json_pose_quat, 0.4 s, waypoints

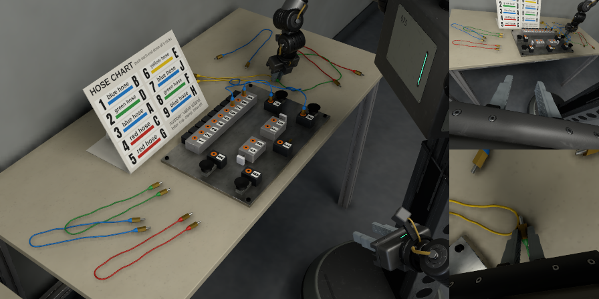R 299 -582 15, 11 -32 -94, -95 -32 0, 13. L 385 436 329, 30 -81 -50, -94 -34 0, 40. Base. Camera 825 1119 1232, -14 -73 -67, -98 18 1
{"right": {"position": [0.299, -0.582, 0.015], "rotation": [0.101, 0.801, -0.573, 0.141], "gripper": 0.013}, "left": {"position": [0.385, 0.436, 0.329], "rotation": [0.286, 0.708, -0.498, 0.410], "gripper": 0.040}, "base": [0.000, 0.000, 0.000]}

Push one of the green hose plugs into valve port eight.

{"right": {"position": [0.300, -0.565, 0.047], "rotation": [0.099, 0.806, -0.566, 0.142], "gripper": 0.000}}
